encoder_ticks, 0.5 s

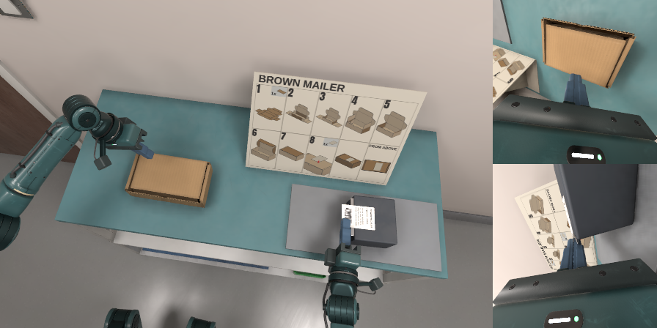R joints -24 59 21 103 -140 11 -69, 508 -523 86, 98 -6 -17, -17 0 -98, 0. L joints 83 7 -58 48 83 -92 33, 609 8 145, 1 -43 -90, 8 90 -43, 0. Torso joints 355. Base. Camera 292 -292 938, 38 5 -93, 14 -99 0
1773,2716,2285,3221,450,2174,1267,0,2991,2123,1391,2590,2991,1006,2429,0,355,0,0,2048

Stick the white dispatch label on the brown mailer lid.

1811,2754,2308,3362,453,2313,1332,0,2989,2123,1393,2591,2992,1009,2428,0,355,0,0,2048
